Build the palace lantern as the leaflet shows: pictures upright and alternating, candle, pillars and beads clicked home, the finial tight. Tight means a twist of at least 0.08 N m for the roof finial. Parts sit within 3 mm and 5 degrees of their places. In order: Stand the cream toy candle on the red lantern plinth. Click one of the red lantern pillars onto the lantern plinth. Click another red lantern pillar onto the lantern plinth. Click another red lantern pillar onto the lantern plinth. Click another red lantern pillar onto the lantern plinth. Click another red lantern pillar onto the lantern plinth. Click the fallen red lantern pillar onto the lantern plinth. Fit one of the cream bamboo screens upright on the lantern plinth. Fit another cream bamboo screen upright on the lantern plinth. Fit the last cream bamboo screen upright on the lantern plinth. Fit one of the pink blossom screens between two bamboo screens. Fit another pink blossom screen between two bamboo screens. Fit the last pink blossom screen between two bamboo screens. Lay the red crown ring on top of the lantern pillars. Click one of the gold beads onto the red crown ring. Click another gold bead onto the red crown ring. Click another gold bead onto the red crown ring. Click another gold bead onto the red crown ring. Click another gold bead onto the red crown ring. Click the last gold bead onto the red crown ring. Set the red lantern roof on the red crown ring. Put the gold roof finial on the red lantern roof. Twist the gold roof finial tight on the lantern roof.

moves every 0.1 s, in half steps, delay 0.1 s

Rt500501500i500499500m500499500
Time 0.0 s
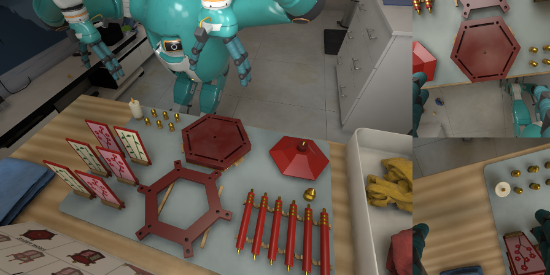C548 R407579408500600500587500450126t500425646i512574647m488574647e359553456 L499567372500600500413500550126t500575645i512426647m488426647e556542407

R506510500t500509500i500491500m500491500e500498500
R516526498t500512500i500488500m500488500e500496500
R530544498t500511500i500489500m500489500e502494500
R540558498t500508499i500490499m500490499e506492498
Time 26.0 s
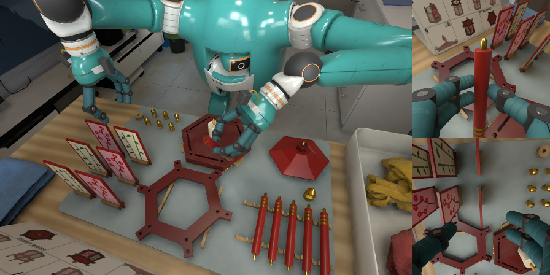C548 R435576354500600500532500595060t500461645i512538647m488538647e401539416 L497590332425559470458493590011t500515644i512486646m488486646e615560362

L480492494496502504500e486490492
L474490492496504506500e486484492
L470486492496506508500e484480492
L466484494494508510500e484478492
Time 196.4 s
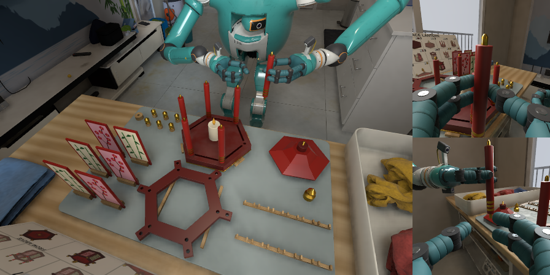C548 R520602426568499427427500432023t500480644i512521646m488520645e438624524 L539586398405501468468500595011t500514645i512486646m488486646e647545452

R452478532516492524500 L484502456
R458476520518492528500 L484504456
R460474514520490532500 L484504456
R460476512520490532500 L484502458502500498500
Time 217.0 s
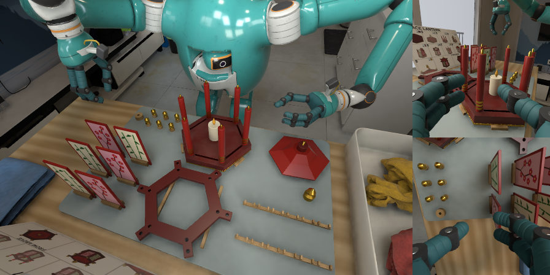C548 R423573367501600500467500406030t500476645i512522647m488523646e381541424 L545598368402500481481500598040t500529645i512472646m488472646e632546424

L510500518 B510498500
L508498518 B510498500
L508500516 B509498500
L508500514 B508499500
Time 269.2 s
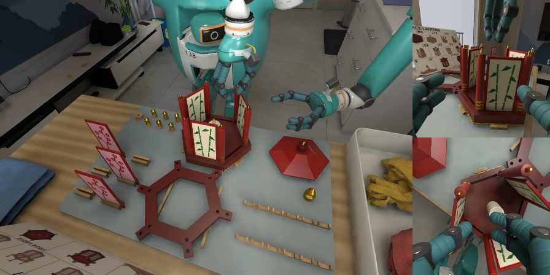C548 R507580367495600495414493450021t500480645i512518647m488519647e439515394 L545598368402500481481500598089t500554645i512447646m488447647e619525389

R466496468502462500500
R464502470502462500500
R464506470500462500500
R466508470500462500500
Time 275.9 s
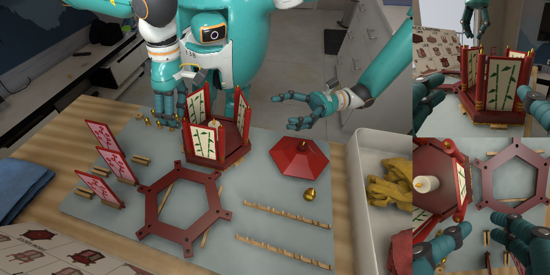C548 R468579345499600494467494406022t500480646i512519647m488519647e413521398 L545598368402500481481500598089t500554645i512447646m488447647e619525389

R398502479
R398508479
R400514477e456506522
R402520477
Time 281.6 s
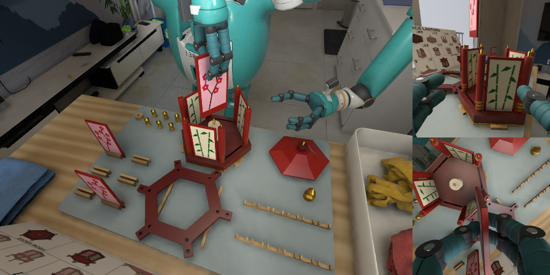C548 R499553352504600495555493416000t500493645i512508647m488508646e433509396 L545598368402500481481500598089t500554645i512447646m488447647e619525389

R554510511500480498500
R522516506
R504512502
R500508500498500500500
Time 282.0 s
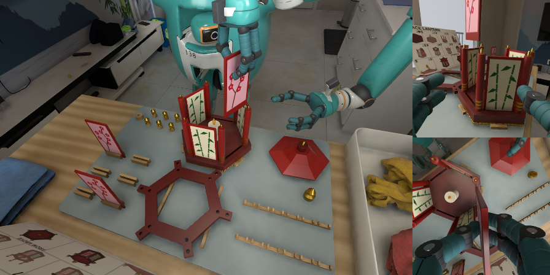C548 R509556354506600496564493424000t500493645i512508647m488508646e443510395 L545598368402500481481500598089t500554645i512447646m488447647e619525389

R500504500
hold
hold
hold
R500506502
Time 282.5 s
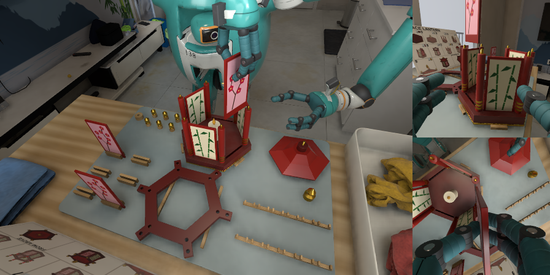C548 R509556354506600495564492424000t500493645i512508647m488508646e442510395 L545598368402500481481500598089t500554645i512447646m488447647e619525389

R500514502
R498530502500498500500t500525485i500477488
R498546502
R500562500498500498500
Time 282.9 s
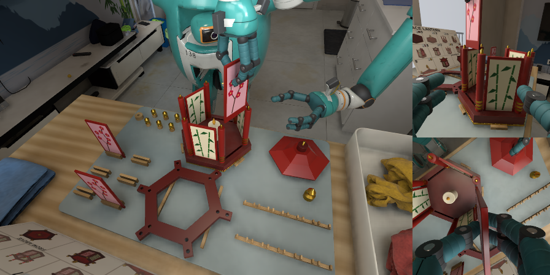C548 R509561354506600495565492424000t500493645i512508647m488508646e441512395 L545598368402500481481500598089t500554645i512447646m488447647e619525389

R500574500
R500580500500500500500
R500580502e496536494
R500578502
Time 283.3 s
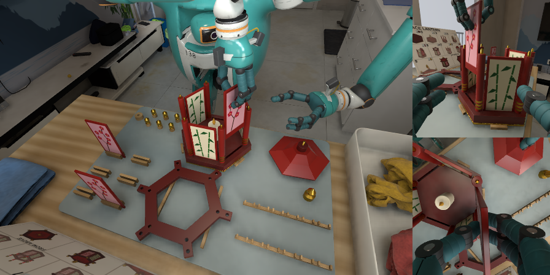C548 R509577354506600495565492424000t500493645i512508647m488508646e439520393 L545598368402500481481500598089t500554645i512447646m488447647e619525389

R500574498
R500564500
R500546500
R500530500
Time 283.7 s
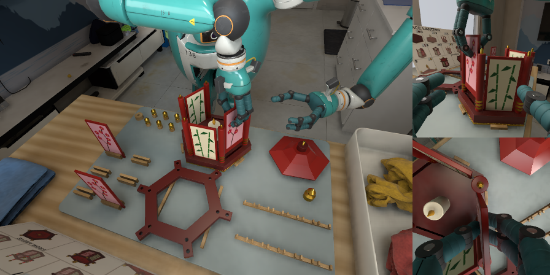C548 R509592354506600495565492424000t500493645i512508647m488508646e439528392 L545598368402500481481500598089t500554645i512447646m488447647e619525389

R500522500
R500514500
hold
R500502500
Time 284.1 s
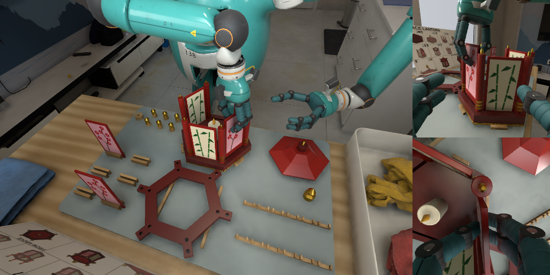C548 R509596354506600495565492424000t500493645i512508647m488508646e439532392 L545598368402500481481500598089t500554645i512447646m488447647e619525389

hold
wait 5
R500502498500500498500
hold
R500504500
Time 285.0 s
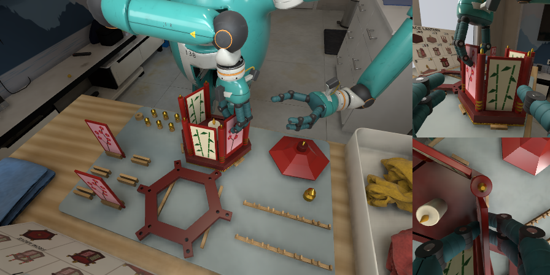C548 R509596354507600495565491424000t500493645i512508647m488508646e438532392 L545598368402500481481500598089t500554645i512447646m488447647e619525389

hold
R500504500
R500506500
R500508500
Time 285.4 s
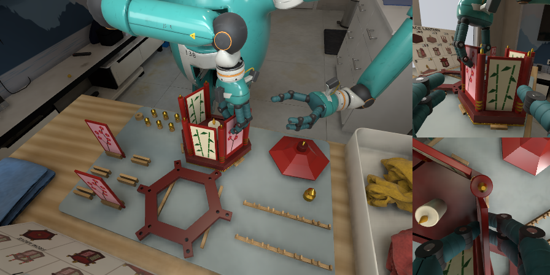C548 R509597354507600495565491424000t500493645i512508647m488508646e438533392 L545598368402500481481500598089t500554645i512447646m488447647e619525389

R502508500
R502508500
R500510500
R500510498
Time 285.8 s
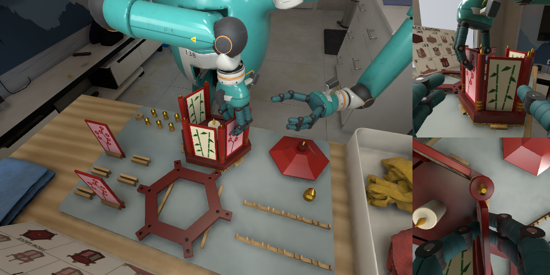C548 R509599354507600495565491424000t500493645i512508647m488508646e438534392 L545598368402500481481500598089t500554645i512447646m488447647e619525389

R500508500
R500504500
R500504500
hold
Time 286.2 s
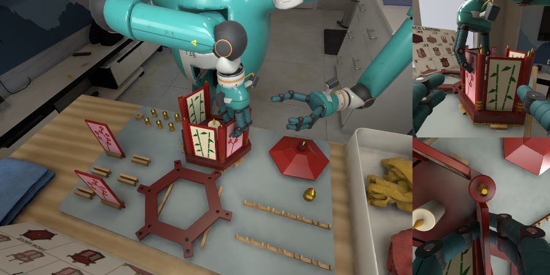C548 R509600354507600494565491424000t500493645i512508647m488508646e439534392 L545598368402500481481500598089t500554645i512447646m488447647e619525389

R500502500
R500502500
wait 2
Rt500513494i500488494m500489495
R500502498t500499500i500499500m500499500
R502502498t500499500i500501500m500501500
R502502496t500498500i500503500m500503500
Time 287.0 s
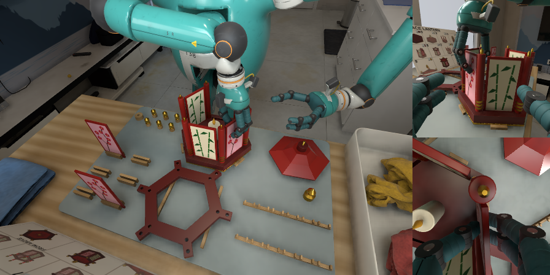C548 R509601354507600494565491424001t500491646i512509647m488509647e439535392 L545598368402500481481500598089t500554645i512447646m488447647e619525389

Rt500498500
R502500498
Rm500501500
hold
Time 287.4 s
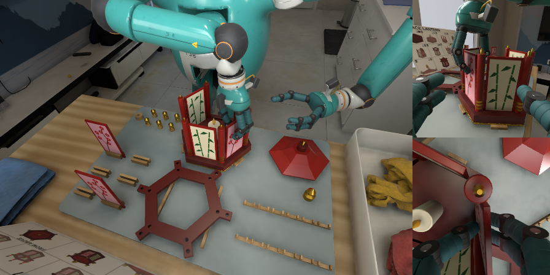C548 R509601353507600495565491424006t500489646i512511647m488511647e439535391 L545598368402500481481500598089t500554645i512447646m488447647e619525389

Rt500499500
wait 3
R498500502
hold
R496502502
hold
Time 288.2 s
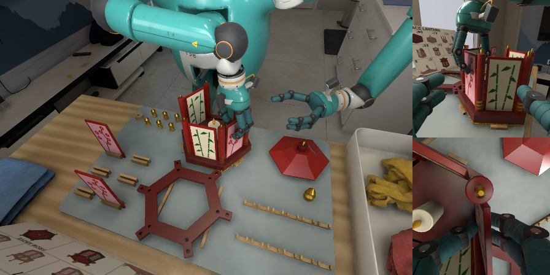C548 R509601354507600494565491424007t500487646i512511647m488512647e439535391 L545598368402500481481500598089t500554645i512447646m488447647e619525389

R498500502
hold
R498500502
hold
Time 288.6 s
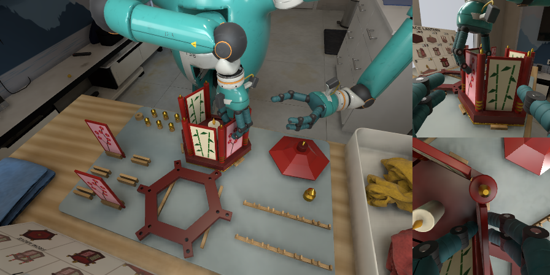C548 R509601354507600494565491424007t500487646i512511647m488512647e438535392 L545598368402500481481500598089t500554645i512447646m488447647e619525389

hold
hold
hold
R500500502
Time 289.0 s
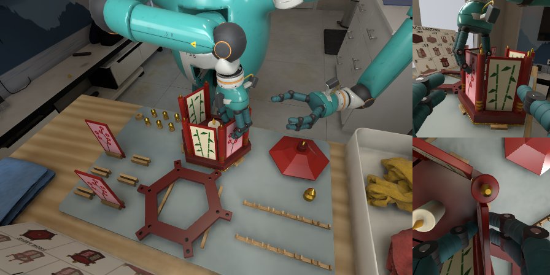C548 R509601354507600494565491424007t500487646i512511647m488512647e438535392 L545598368402500481481500598089t500554645i512447646m488447647e619525389

R498500502
hold
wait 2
Rt500492500i500508500m500507500
hold
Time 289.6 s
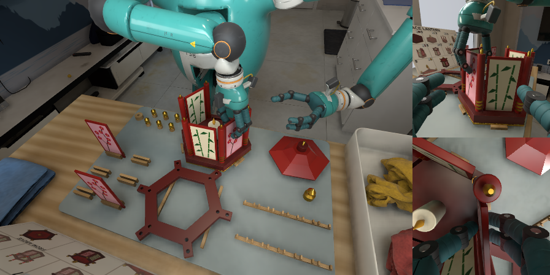C548 R508601355507600494565491424007t500487646i512511647m488512647e438535392 L545598368402500481481500598089t500554645i512447646m488447647e619525389

Ri500506500
hold
hold
hold
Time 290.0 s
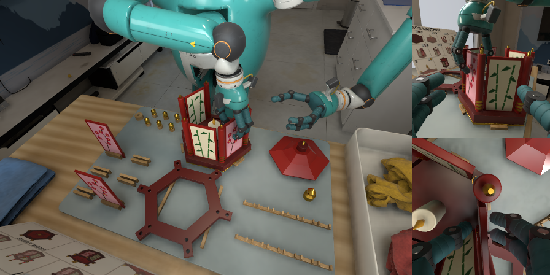C548 R508601355507600495565491424022t500480646i512519647m488519647e438535392 L545598368402500481481500598089t500554645i512447646m488447647e619525389

hold
hold
R500488500e500484500
R500466500
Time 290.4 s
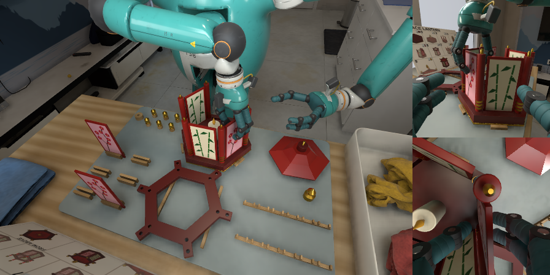C548 R508601355507600495565491424022t500480646i512519647m488519647e438534392 L545598368402500481481500598089t500554645i512447646m488447647e619525389

R500440500
R500420500
R502420504500494500500
R506438510500486502500
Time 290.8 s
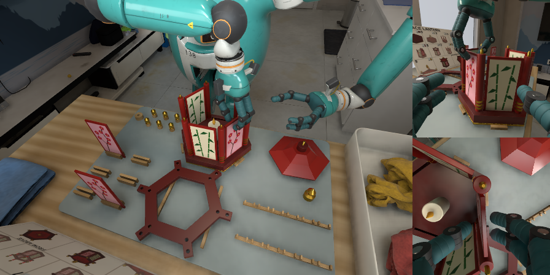C548 R508590355507600494565491424022t500480646i512519647m488519647e438528392 L545598368402500481481500598089t500554645i512447646m488447647e619525389

R508464516500476502500
R512482522500468502500
R512492524500462500500
R512496526500462500500
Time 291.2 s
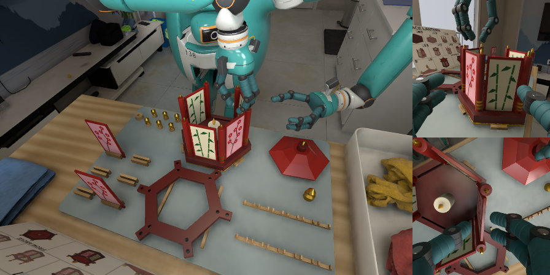C548 R510580358507600495576492436022t500480646i512519647m488519647e438523392 L545598368402500481481500598089t500554645i512447646m488447647e619525389

R512496526500462502500e504494500
R512496528500462502500
R512498526500462502500
R512500524500462502500
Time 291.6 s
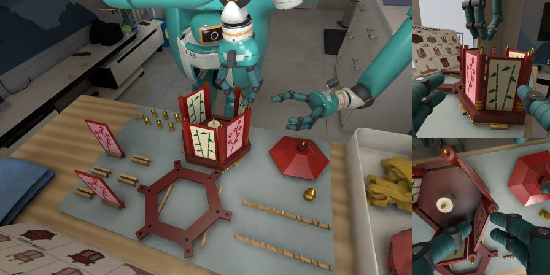C548 R513579363507600497591492460022t500480646i512519647m488519647e439523392 L545598368402500481481500598089t500554645i512447646m488447647e619525389

R512506524500462502500
R512508526500462500500
R512508526500462500500
R512508526500462502500
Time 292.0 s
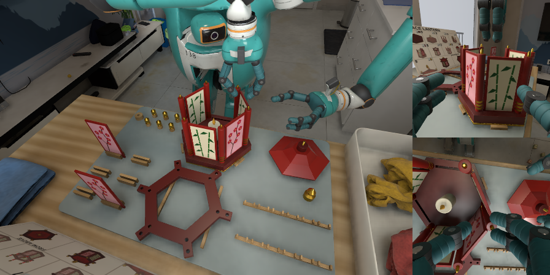C548 R516580370507600499599493492022t500480646i512519647m488519647e440524392 L545598368402500481481500598089t500554645i512447646m488447647e619525389

R512512524500464502500e510502500
R510516520500468502500
R506526514500478500500
R502538506
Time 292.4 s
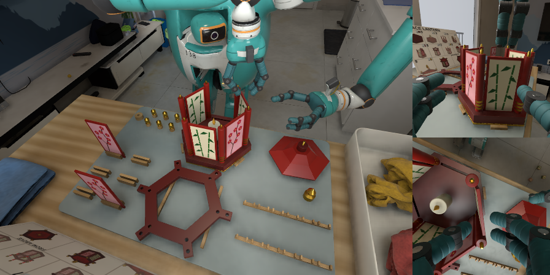C548 R518582374506600500599494515022t500480646i512519647m488519647e442525392 L545598368402500481481500598089t500554645i512447646m488447647e619525389

R500542502
R500540500
R500530500
R500518500
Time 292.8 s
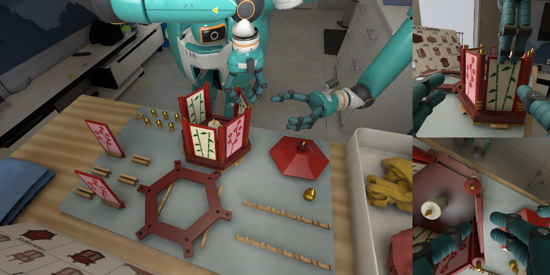C548 R518592375506600501598494519022t500480646i512519647m488519647e442531391 L545598368402500481481500598089t500554645i512447646m488447647e619525389

R500508500
hold
hold
hold
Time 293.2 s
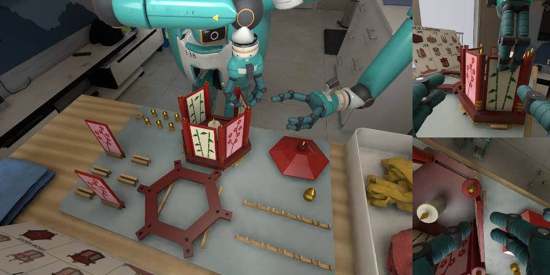C548 R518593375506600501598494518022t500480646i512519647m488519647e442532391 L545598368402500481481500598089t500554645i512447646m488447647e619525389

Rt500506500i500494500m500495500
hold
Rt500506500i500494500m500495500
Rt500503499i500497499m500497499
Rt500510496i500492497m500493497
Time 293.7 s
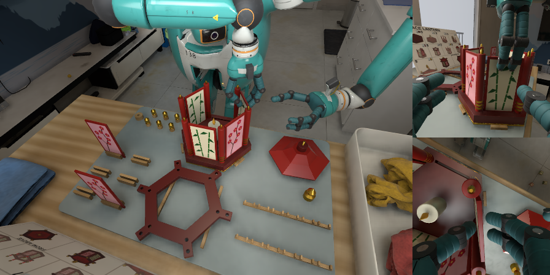C548 R518593375506600501598494518010t500486646i512513647m488514647e442532391 L545598368402500481481500598089t500554645i512447646m488447647e619525389

Rt500501500i500499500m500498500
hold
R498500500t500499501i500500501
R496500500t500505498i500496499m500497499
R496500500t500499500i500501500m500500501
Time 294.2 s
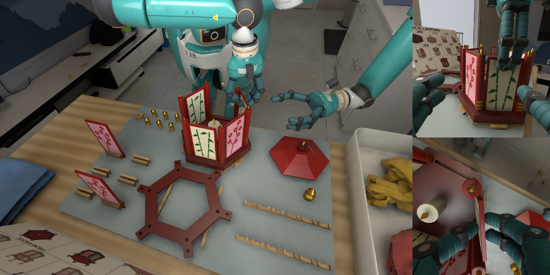C548 R518593375506600501598494518006t500488645i512511647m488512646e442532391 L545598368402500481481500598089t500554645i512447646m488447647e619525389

R496500498m500501500
R494500498t500497501
R494500500
R494500500
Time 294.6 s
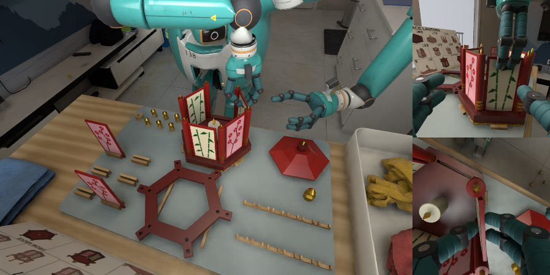C548 R517593375506600501598494518007t500488645i512512647m488512646e440532391 L545598368402500481481500598089t500554645i512447646m488447647e619525389

R496500500
R498500500
R498500500
hold
hold
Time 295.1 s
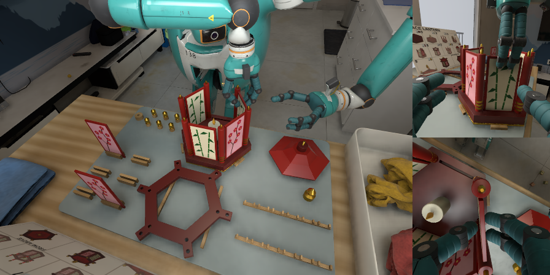C548 R516593375506600501598494518008t500487645i512512647m488512646e439532391 L545598368402500481481500598089t500554645i512447646m488447647e619525389

hold
hold
hold
Rt500493500i500507500m500507500
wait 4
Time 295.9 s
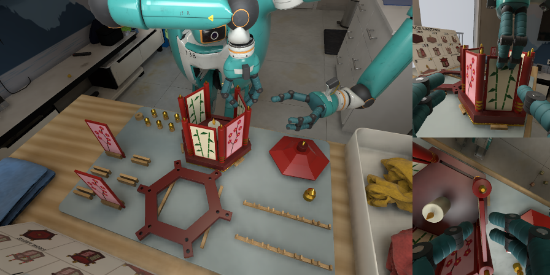C548 R516593375506600501598494518020t500481645i512518647m488518646e439532391 L545598368402500481481500598089t500554645i512447646m488447647e619525389

hold
hold
hold
R500488500
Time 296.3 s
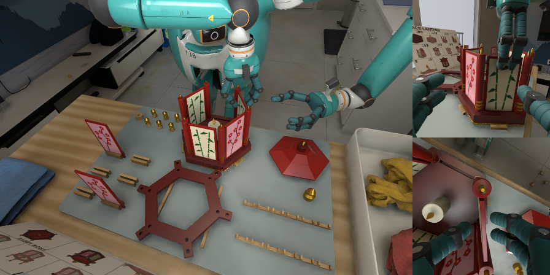C548 R516593375506600501598494518022t500480645i512519647m488519646e439532391 L545598368402500481481500598089t500554645i512447646m488447647e619525389

R500466500
R496446498500502500500
R492436498500506500500e494458504
R480446498500514500500
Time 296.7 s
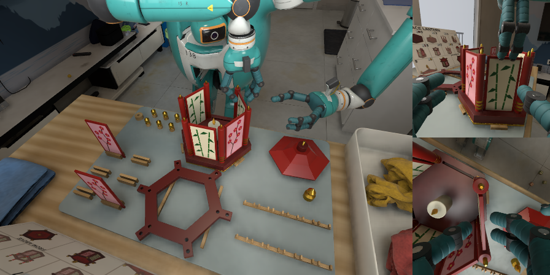C548 R515585374506600501598494517022t500480645i512519647m488519646e439526392 L545598368402500481481500598089t500554645i512447646m488447647e619525389

R464472496500526500500
R450492493502536500500
R446500493502538500500
R448500495500538500500
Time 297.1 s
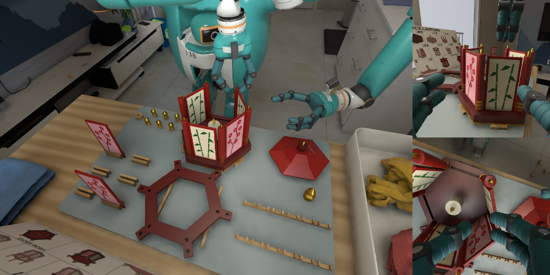C548 R508580374506600500600494500022t500480645i512519647m488519646e432523393 L545598368402500481481500598089t500554645i512447646m488447647e619525389

R448498495500538502500
R448498495500538502500
R448500493500538500500
R448502493500538500500
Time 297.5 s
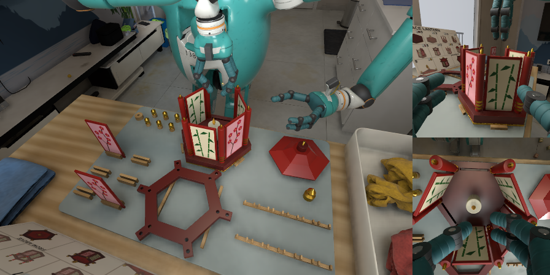C548 R496579372505600498595494469022t500480645i512519647m488519646e420523395 L545598368402500481481500598089t500554645i512447646m488447647e619525389

R448500493500538500500e456490516
R448498495500538500500
R448498495500538500500
R448500495502538500500
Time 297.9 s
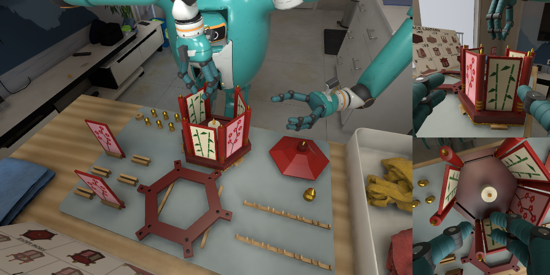C548 R486579371505600496584494446022t500480645i512519647m488519646e412521398 L545597368402500481481500598089t500554645i512447646m488447647e619525389

R448498493502538500500
R448498493500538500500
R450498495500538500500
R450500495500538502500
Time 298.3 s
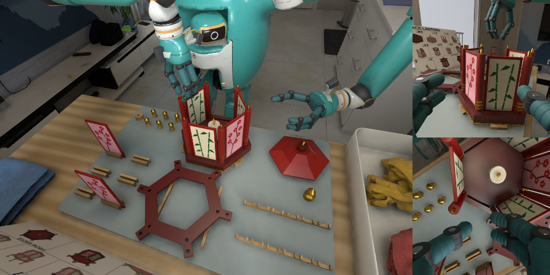C548 R474579369504600495565494424022t500480645i512519647m488519646e403521402 L545598368402500481481500598089t500554645i512447646m488447647e619525389

R448500493500538502500
R448500493500538500500
R446498493500538500500e466490526
R434502491500536500500
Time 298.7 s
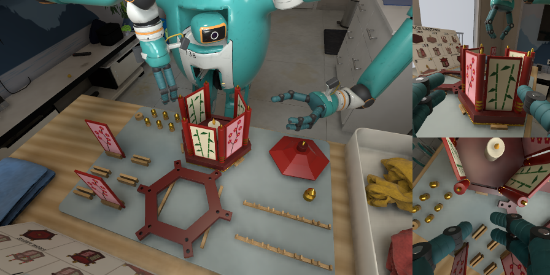C548 R462579368502600494538494408022t500480645i512519647m488519646e394520408 L545598368402500481481500598089t500554645i512447646m488447647e619525389

R418506489500536500500
R406512489500538500500
R402512487500538500500
R400512487500538500500
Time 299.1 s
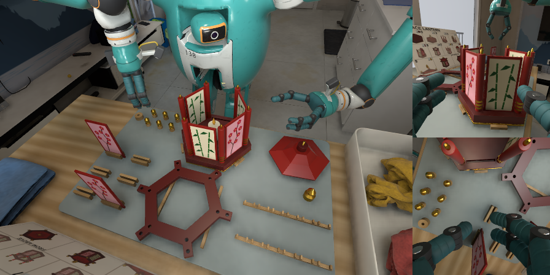C548 R444580365501600494511494401022t500480645i512519647m488519646e384521417 L545598368402500481481500598089t500554645i512447646m488447647e619525389

R400514489500538502500e462500542
R402512489500538502500
R402508487500538500500
R416520489500532500500
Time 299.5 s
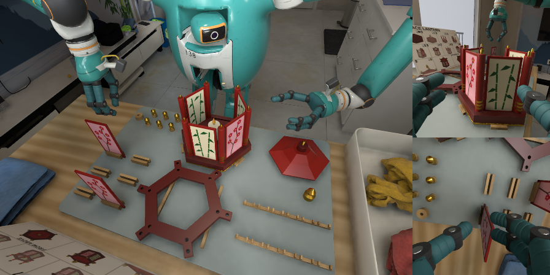C548 R422583363499600494482494402022t500480645i512519647m488519646e376522426 L545598368402500481481500598089t500554645i512447646m488447647e619525389

R442540493500522500500
R468560496500512500500
R488572498
R500568500
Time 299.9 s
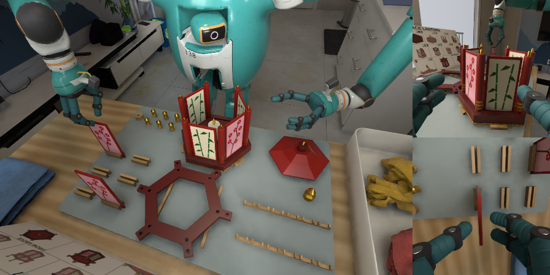C548 R411591361499600495468494405022t500480645i512519647m488519646e374526428 L545598368402500481481500598089t500554645i512447646m488447647e619525389

R502552500500500502500e502518494
R502532500
R502518500
R500510500
